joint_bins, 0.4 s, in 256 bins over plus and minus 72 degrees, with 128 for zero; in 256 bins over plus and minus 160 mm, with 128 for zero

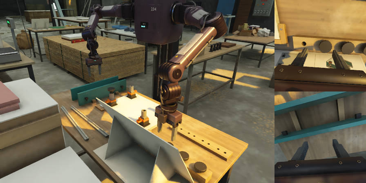R joints 87 87 -120 122 -61 -17 -134, 303 -359 150, 0 0 -100, 96 -27 0, 68. L joints 83 50 -119 69 -56 8 104, 516 401 106, 0 0 -100, 15 99 0, 68. Torso joints 878. Base. Camera 1128 744 625, -70 -58 -42, -65 76 1

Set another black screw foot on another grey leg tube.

128 128 128 128 128 128 128 157 127 127 127 122 129 131 126 157 128 128 128 128
